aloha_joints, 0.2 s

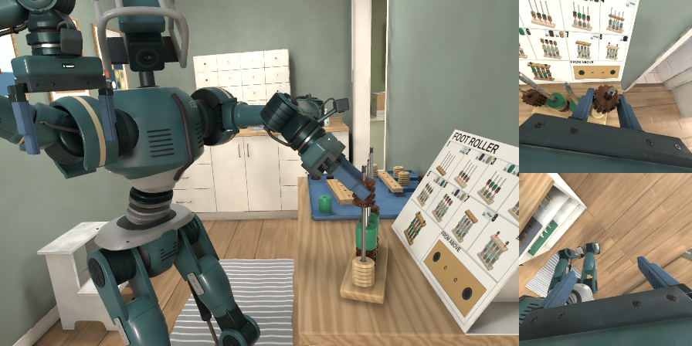R joints 17 119 19 123 -45 102 -141, 259 -326 346, 0 0 -100, 0 -100 0, 110. L joints 89 8 -83 85 -139 94 85, 599 7 212, 71 18 -68, 24 -97 0, 41. Torso joints 406. Base. Camera 807 -593 408, -57 78 -25, 81 58 -7
[1.560, 0.146, -1.456, 1.476, -2.417, 1.647, 1.492, 0.37, 0.290, 2.083, 0.340, 2.143, -0.785, 1.778, -2.469, 1.00, 0.406, 0.000, 0.000, 0.000]

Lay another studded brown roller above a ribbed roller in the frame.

[1.521, 0.149, -1.484, 1.480, -2.450, 1.621, 1.518, 0.28, 0.290, 2.083, 0.340, 2.143, -0.785, 1.778, -2.469, 1.00, 0.406, 0.000, 0.000, 0.000]
